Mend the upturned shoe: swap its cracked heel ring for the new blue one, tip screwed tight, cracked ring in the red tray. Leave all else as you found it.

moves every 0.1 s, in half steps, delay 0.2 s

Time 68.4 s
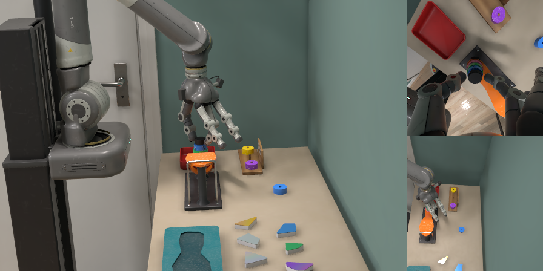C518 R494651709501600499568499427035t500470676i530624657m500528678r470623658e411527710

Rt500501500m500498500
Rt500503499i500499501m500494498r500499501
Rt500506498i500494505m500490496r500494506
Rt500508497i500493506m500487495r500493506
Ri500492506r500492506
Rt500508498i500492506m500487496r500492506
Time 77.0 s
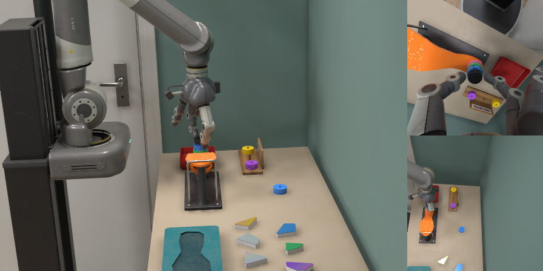C518 R493651709500600502472498596040t500467676i530623658m500531678r470625657e412527707

R498498500500560500500
R498498500500560500500
R500500500500560500500
R500502500500558500500
R500500498500558500500
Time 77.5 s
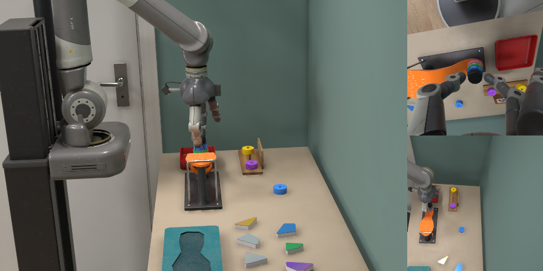C518 R493651709501600501529499596040t500467676i530623658m500531678r470625657e411527708

R500500498502560500500
R500500500502560500500
R500500500500560502500
R498500500500560500500
R500500502500560500500
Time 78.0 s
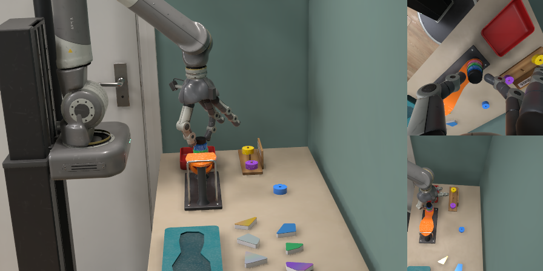C518 R494651709501600501577498564040t500467676i530623658m500531678r470625657e411527708

R500498502500560500500
R500500500500560500500
R498500500500560500500
R500500500500560500500
R500500500500560500500
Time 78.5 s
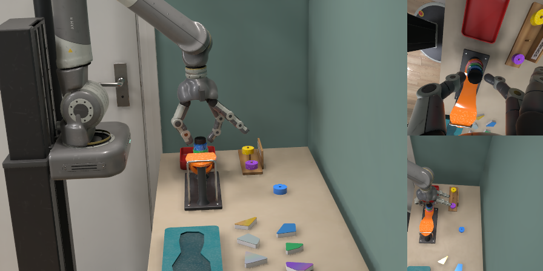C518 R494651709502600500599498511040t500467676i530623658m500531678r470625657e410527709

R500500500500558500500
R500500500500558500500
R500500498500560500500
R500500500500560500500
R500500500500560500500
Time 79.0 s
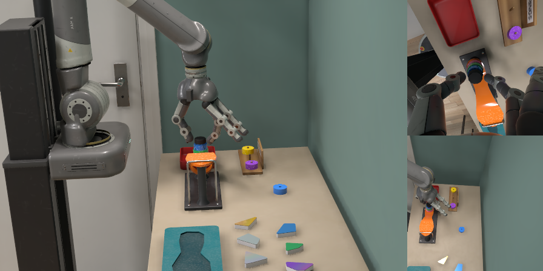C518 R494651709501600499589499455040t500467676i530623658m500531678r470625657e410527710

R500500500500550500500
R500500500500526500500
hold
R500500500500500500500
hold
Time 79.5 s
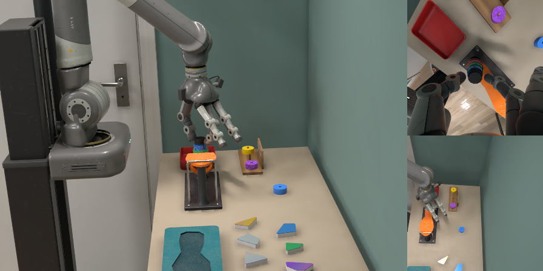C518 R494651708501600499568499427040t500467676i530623658m500531678r470625657e410527710

R500500502
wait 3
Rt500504500m500496500
hold
Rt500504500m500496500
Rt500504500m500496500
Rt500504500m500496500
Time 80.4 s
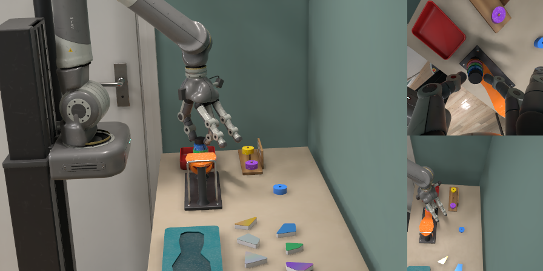C518 R494651709501600499568499427035t500469676i530623658m500528678r470625657e411527710

Rt500504500m500501500
Rt500500501m500499500
Rt500502499i500500499m500494498r500498502
Rt500505498i500496503m500489497r500493506
Rt500507497i500493506m500487496r500493506
Ri500493505r500492506
Rt500507498i500494504r500492506
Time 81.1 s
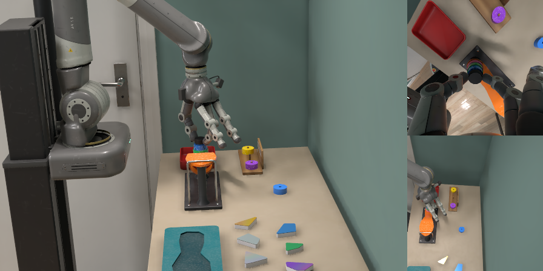C518 R494651709501600499568499427028t500474675i530616664m500525678r470619661e411527710

Ri500495503r500492506
Ri500492505r500492505
Ri500492505r500492505
Ri500492505r500492505
Rr500492505
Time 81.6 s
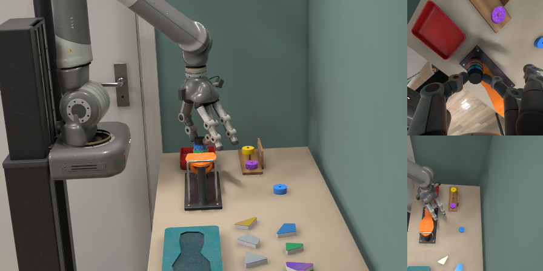C518 R494651709501600499568499427028t500474675i530605671m500525678r470607670e411527710

Rr500492504
hold
hold
R500498500500488500500r500497501
R500498500500458500500
